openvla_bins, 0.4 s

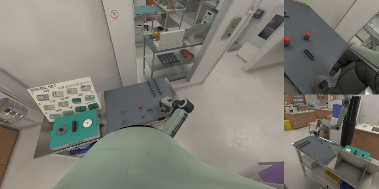R 179 117 875, -3 55 84, -53 -72 45, 19, tips 20 29 148, 20 83 150, 8 52 89, -13 49 79. Base. Camera 1699, 0 -57 -82

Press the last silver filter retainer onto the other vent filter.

128 132 133 128 128 128 42 128 128 128 128 128 128 128 128 128 128 128 128 128 128 128
